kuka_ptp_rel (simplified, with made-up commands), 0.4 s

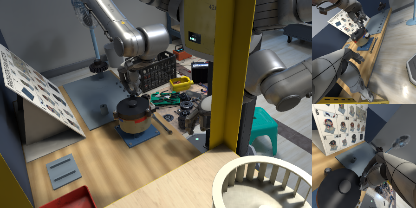R joints 111 26 -101 92 -73 101 -9, 489 -20 111, 0 0 -100, 0 -100 0, 0, tips 18 41 122, 19 60 124, 7 49 67, -11 47 60. L joints 103 96 -126 127 -71 22 153, 428 265 67, 0 0 -100, -56 83 0, 104, tips 9 10 133, 26 -112 134, 7 -112 135, -11 -43 71. Torso joints 661. Base. Camera 901 584 553, -53 -63 -56, -72 69 -8

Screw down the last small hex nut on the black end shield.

R: PTP_REL {A1 -0.03, A2 0.07, A3 -0.08, A4 -0.02, A5 0.11, A6 0.12, A7 0.06}
L: PTP_REL {A1 0.03, A2 -0.05, A3 0.00, A4 -0.01, A5 -0.04, A6 0.00, A7 0.08}
L: GRIP(103.1)
